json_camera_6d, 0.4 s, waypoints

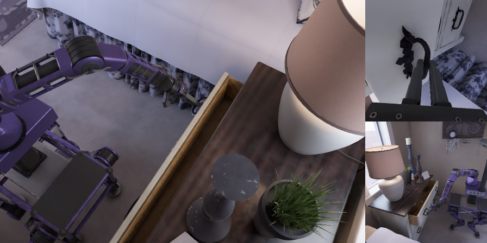R 60 -75 1359, 68 43 59, -66 0 75, 11. Camera 1221, 5 -48 -88
{"arm": {"position": [0.060, -0.075, 1.359], "rotation": [-0.326, 0.901, -0.287, -0.658, 0.002, 0.753], "gripper": 0.011}}

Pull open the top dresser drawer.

{"arm": {"position": [-0.050, -0.133, 1.390], "rotation": [-0.324, 0.899, -0.295, -0.672, 0.001, 0.741], "gripper": 0.000}}
